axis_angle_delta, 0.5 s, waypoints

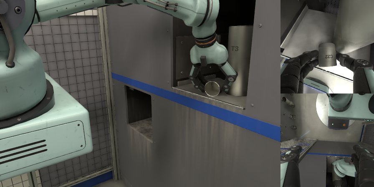R 360 -250 755, 0 0 -100, 0 100 0, 152, tips 0 -92 177, 15 90 178, -15 90 178. L 679 -90 367, 46 18 -87, 36 -93 0, 50, tips 0 37 177, 15 -35 178, -15 -35 178. Camera 92 -584 559, 48 83 -28, 86 -51 -5

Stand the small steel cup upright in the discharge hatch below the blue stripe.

right position: 0.0 0.0 0.0; thumb: 0.0 0.0 0.0; index: 0.0 0.0 0.0; middle: 0.0 0.0 0.0
left position: -0.3 0.1 0.9; gripper: 3.2; thumb: 0.0 -1.9 -0.5; index: 0.0 1.6 -0.3; middle: 0.0 1.4 -0.3
